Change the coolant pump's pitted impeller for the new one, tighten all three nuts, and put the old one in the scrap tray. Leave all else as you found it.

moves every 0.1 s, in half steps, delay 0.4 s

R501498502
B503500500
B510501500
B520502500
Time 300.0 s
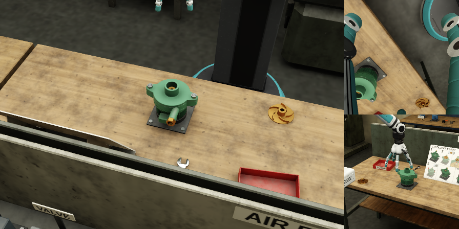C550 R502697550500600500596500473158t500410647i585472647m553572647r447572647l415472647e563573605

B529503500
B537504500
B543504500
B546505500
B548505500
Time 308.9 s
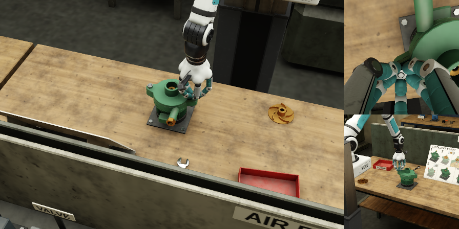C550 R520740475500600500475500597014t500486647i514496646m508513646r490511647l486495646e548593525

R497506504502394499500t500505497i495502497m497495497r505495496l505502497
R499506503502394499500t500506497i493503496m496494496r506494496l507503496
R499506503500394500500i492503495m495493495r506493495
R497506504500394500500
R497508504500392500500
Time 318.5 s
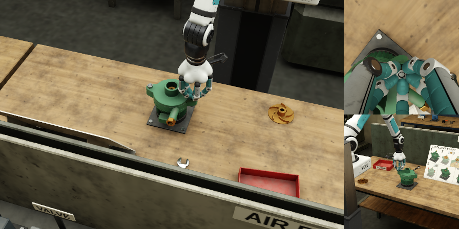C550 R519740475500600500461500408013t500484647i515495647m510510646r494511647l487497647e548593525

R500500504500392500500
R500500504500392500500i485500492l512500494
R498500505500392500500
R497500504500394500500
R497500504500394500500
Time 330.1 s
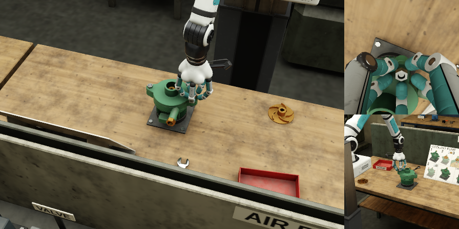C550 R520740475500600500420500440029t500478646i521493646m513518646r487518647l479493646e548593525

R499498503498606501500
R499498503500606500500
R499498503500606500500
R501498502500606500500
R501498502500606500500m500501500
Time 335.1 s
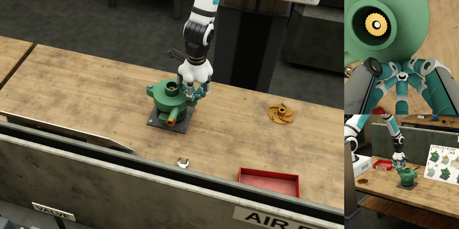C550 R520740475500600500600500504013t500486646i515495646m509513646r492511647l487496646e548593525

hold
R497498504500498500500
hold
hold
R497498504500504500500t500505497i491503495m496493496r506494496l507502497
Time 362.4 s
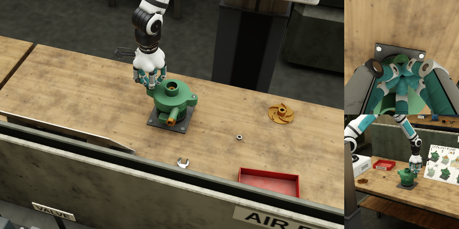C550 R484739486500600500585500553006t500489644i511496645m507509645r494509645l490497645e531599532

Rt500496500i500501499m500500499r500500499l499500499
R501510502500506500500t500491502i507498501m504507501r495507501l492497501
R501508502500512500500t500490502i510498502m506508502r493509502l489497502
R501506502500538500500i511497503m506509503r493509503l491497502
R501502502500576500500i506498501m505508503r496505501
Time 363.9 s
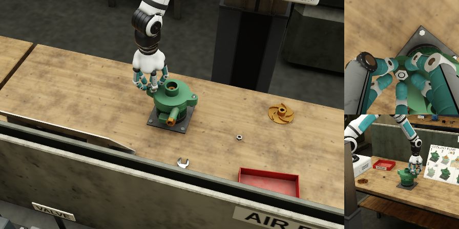C550 R483740486500600500576500435029t500478646i521493646m513518647r487518646l479493647e530599532

R501500502500606500500
R501500502500606500500
R501500502500606500500
R501500502500606500500
R501500502500606500500
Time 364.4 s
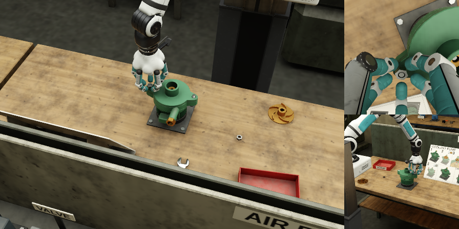C550 R483740486500600500487500401028t500478646i521493646m513518647r487518646l479493647e530599532

R501500502498606501500i501501500
R501500502498606501500
R502498504500606500500i501501501
R502498504500606500500t500499501
R501500502500606500500
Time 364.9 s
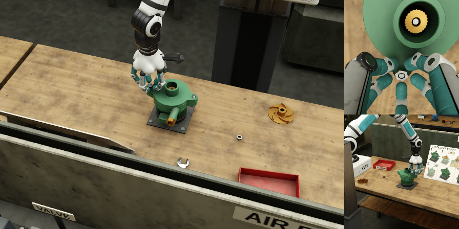C550 R484741486500600501410501457028t500478646i520492646m513518647r487518646l479493647e530600532

R501500502500606500500
R502500499500608500500
R503500501500608500500l501499500
R501500502500606500500
R501500502500606500500
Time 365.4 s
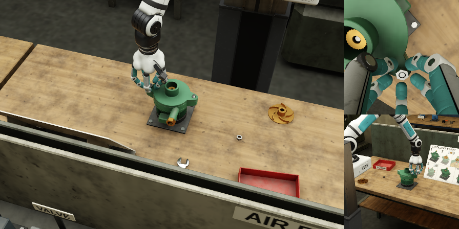C550 R483740486500600500415500552028t500478647i521493647m513518647r487518646l478495647e530599532

R501500502501606502500
R501500502501606502500
R501500502500592500500
R501500502500552500500
R501500502500518500500r500500501l499499501
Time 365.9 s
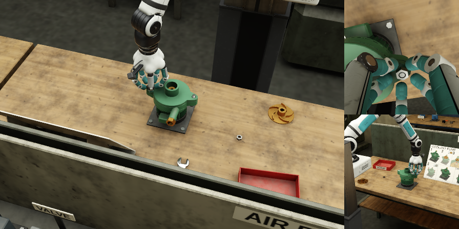C550 R484741486501600500498500600028t500478647i521494647m513518647r487518646l479493646e530599532

hold
Rl498499501
Rt500503500i497501500m499498500r501499501l501500501
R500500500500496500500t500506500i494501500m497496500r503496500l504501500
R501500502500494500500m497495500l505502500
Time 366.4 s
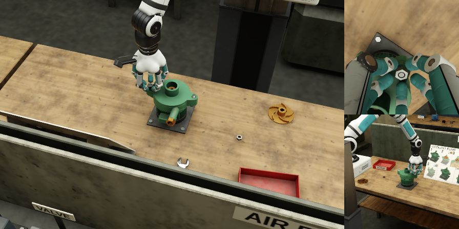C550 R484741486500600500558500581028t500478647i521494647m513518647r487518646l480494646e530599532

R499500503501494502500t500506500i494502500m497495500r503495500l506502500
R499500503499494503500i494502500m497495500r503495500l505502500
R501500502498492501500t500501499i493502499m496495500r503495500l506501500
R501502502500478500500t500504498i495501497m498497498r502497498l503500498
R501502502500440500500t500508496i491503494m495494495r504494495l507502495
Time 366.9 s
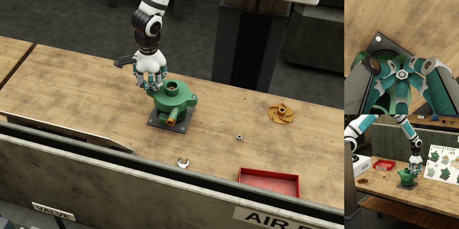C550 R484740486501600500557500582019t500483647i517494647m510514647r490514647l483495647e530599532

R501502502500408500500t500511495i487504492m493490492r507491493l511504493
R501500502500394500500i485503492m493488492r509490493l513505493
R501500502500392500500t500510495
R502500504500394500500r509490493
R502500504500394500500m494488493
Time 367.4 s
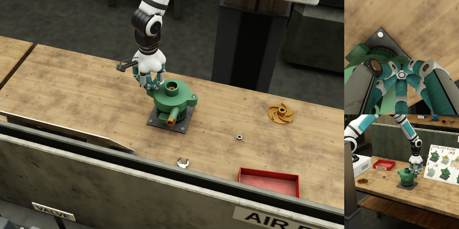C550 R483740486500600500528500596014t500485647i514496647m508512647r491512647l485496647e530599532

R501500502500392500500
R501500502500394500500
R501502502500394500500
R501502502500394500500
R501500502500394500500i487501493l513502493
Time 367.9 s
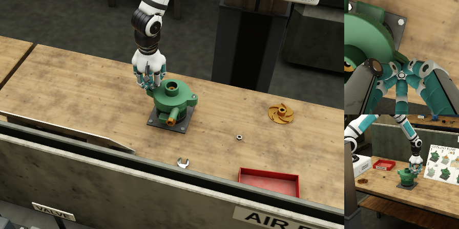C550 R483740486500600500435500576013t500485647i514497647m508512647r491512647l485497647e530599532

R501500502500394500500
R501502502500392500500
R502500504500392500500
R502500504500394500500
R501500502500394500500
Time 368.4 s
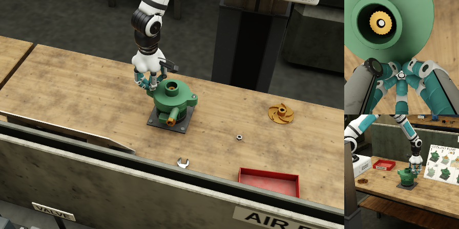C550 R483740486500600500401500487013t500485647i513496647m508512647r492512647l485497647e530599532

R501500502500394500500m494489493r507489493l514503492
R501500502500394500500
R501500502500394500500
R501500502498394501500
R501500502498394501500
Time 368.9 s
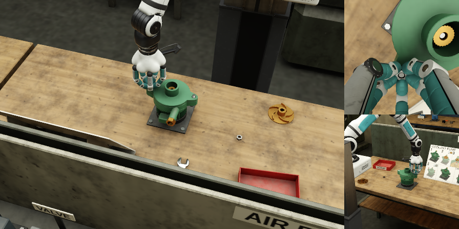C550 R483740486500600500458500409013t500485647i513496647m508512647r492512647l485497647e530599532

R501500502500394500500
R501502502500394500500
R501502502500394500500
R501500502500394500500
R501500502500394500500
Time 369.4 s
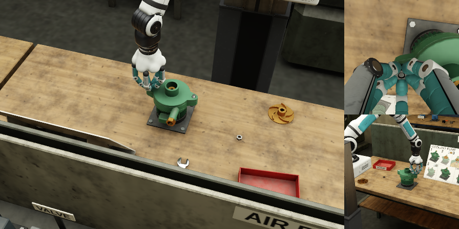C550 R483740486500600500553500415013t500485647i513496647m508511647r492512647l485497647e530599532

R501502502500394500500
R501500502498394501500
R501500502500396500500m495490494l514501492
R501502502500428500500
hold
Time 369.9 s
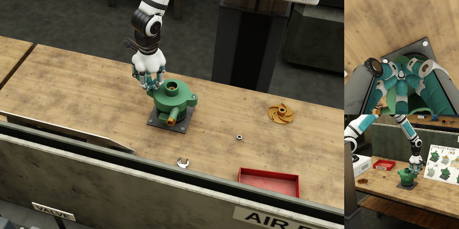C550 R483740486500600500600500498013t500485647i513496647m508511647r492512647l485497647e530599532

hold
R501500502500500500500
hold
Rt499509496i489501494m496491495r506491494l512502494
R501500502500502500500t500504498i495501498m498496498r502496498l505501498
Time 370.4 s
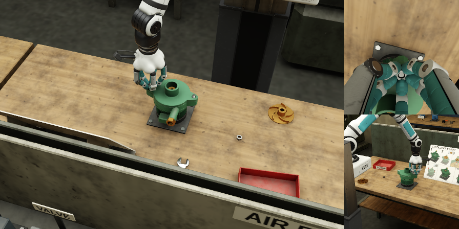C550 R483740486500600500582500557013t500485647i513496647m508511647r492512647l485496647e530599532

R501498502500506500500t500500499i500501500m500501500r500501500l499500500
R501498502500510500500t500499500i501500500
R501500502500514500500m500501500r500501500
R501500502500544500500t500499500i501500500m501500500r499500500l500499500
R501500502500582500500t500498499i502499499m502502499r498501499l498499499
R501498502498602501500t500494499i507498499m504505499r496504499l494497499
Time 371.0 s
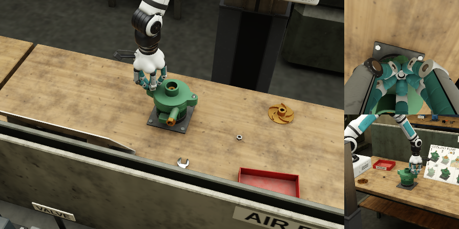C550 R483740486500600500583500556015t500484647i514496648m509512647r491513647l484496647e530599532

R501498502498606501500i506498499m504506499r495506499l493496499
R503498501500606500500t500497500m502504500r497504500l497498500
R503498501500606500500i501499500m501501501r499501501
R500498500500606500500l501500501
R501498502500606500500
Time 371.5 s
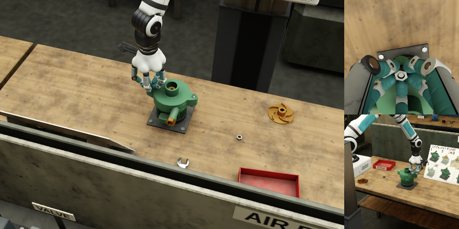C550 R483740486500600500600500505021t500481647i517495647m511514646r489515646l482495646e530599532

R501500502500606500500
R501500502500606500500
R499498503500606500500
R499498503500606500500
R500498500500606500500
